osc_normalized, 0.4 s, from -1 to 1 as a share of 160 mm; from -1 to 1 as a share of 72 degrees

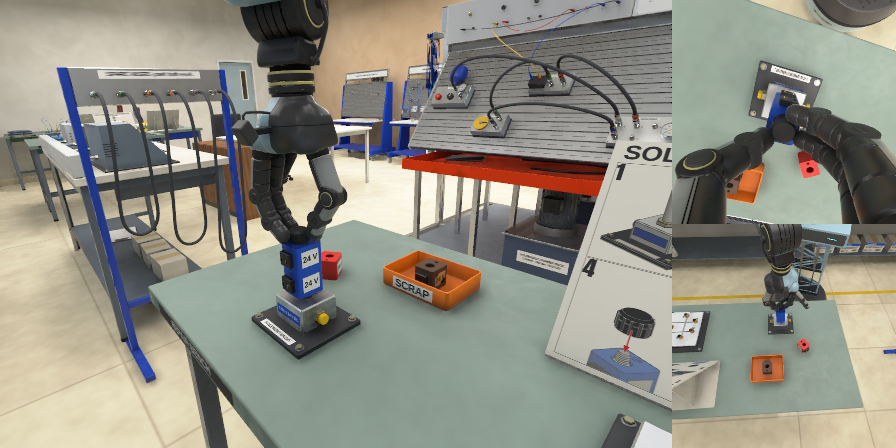R 707 6 964, 0 0 -100, -54 84 0, 20, tips 0 -23 175, 30 10 177, 0 20 177, -30 104 172. Camera 574 -483 1135, 34 88 -33, 93 -37 -4

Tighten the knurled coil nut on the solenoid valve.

[0.012, -0.032, -0.001, 0.000, 0.001, -0.415, 0.95, 0.000, 0.031, -0.022, 0.000, -0.023, -0.013, 0.000, -0.027, -0.013, 0.000, -0.001, -0.003]
